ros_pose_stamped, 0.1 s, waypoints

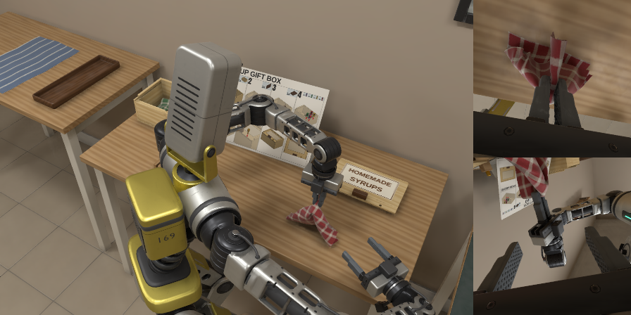R 405 -266 160, -11 99 4, -99 -11 0, 80. L 411 -54 136, 1 0 -100, 57 -82 0, 8. Base. Camera -191 -792 1150, 30 68 -67, 91 -41 0
right_pose: {position: {x: 0.4050, y: -0.2659, z: 0.1600}, orientation: {x: -0.516, y: 0.464, z: 0.537, w: 0.480}}
right_gripper: {position: 0.0802}
left_pose: {position: {x: 0.4115, y: -0.0537, z: 0.1357}, orientation: {x: 0.954, y: 0.301, z: 0.003, w: 0.001}}
left_gripper: {position: 0.0076}
base: {forward: 0.0000, left: 0.0000, turn_left: 0.000}

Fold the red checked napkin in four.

right_pose: {position: {x: 0.4056, y: -0.2668, z: 0.1610}, orientation: {x: -0.518, y: 0.466, z: 0.534, w: 0.479}}
left_pose: {position: {x: 0.3944, y: -0.0694, z: 0.1357}, orientation: {x: 0.953, y: 0.302, z: 0.002, w: -0.002}}
left_gripper: {position: 0.0078}
